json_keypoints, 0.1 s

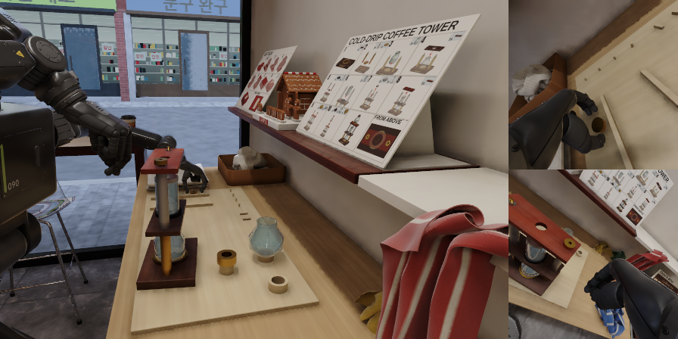R 366 -138 1095, 0 0 -100, 98 17 0, 0, tips 15 52 119, 24 48 125, 5 39 118, -10 43 56, -22 41 51. L 379 613 794, 0 0 -100, -94 -34 0, 46, tips 15 -16 124, 24 -77 125, 6 -77 125, -10 -40 66, -22 -39 59. Base. Camera 642 -770 1281, 0 96 -27, 100 1 2
{"right": {"points": [365.8, -137.5, 1214.8, 356.2, -139.4, 1094.7, 375.9, -136.0, 1094.8], "thumb": [15.1, 51.9, 119.2], "index": [24.1, 48.5, 124.9], "middle": [5.0, 39.4, 118.2], "ring": [-9.9, 42.8, 55.8], "little": [-21.7, 41.4, 50.9]}, "left": {"points": [379.1, 613.4, 913.6, 348.2, 602.1, 793.5, 410.3, 624.9, 793.6], "thumb": [15.0, -16.2, 124.4], "index": [23.7, -77.3, 125.5], "middle": [6.1, -77.4, 125.1], "ring": [-9.6, -40.2, 65.7], "little": [-21.6, -39.1, 59.2]}, "base": [0.0, 0.0, 0.000]}

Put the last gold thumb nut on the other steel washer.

{"right": {"points": [366.1, -137.7, 1214.2, 356.1, -139.6, 1094.2, 375.8, -136.1, 1094.2], "thumb": [20.8, 77.9, 101.3], "index": [17.3, 29.4, 114.9], "middle": [4.5, 33.2, 113.8], "ring": [-10.1, 43.1, 56.3], "little": [-21.4, 41.5, 50.9]}, "left": {"points": [378.1, 613.4, 908.6, 347.0, 602.1, 788.6, 409.3, 624.9, 788.6], "thumb": [15.1, -16.9, 124.4], "index": [23.4, -76.5, 125.5], "middle": [6.1, -76.7, 125.1], "ring": [-9.7, -40.1, 65.7], "little": [-21.4, -39.1, 59.3]}, "base": [0.0, -0.1, 0.000]}
